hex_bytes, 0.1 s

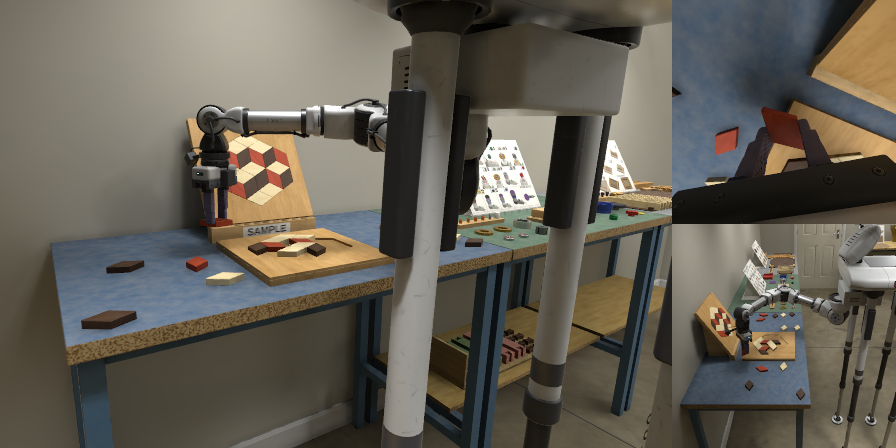R -278 215 1024, -1 100 0, 35 0 94, 37. Base. Camera 300, 1 21 98, 100 -2 0

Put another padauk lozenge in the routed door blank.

71D8BA8047FE7FE89DC06800800800
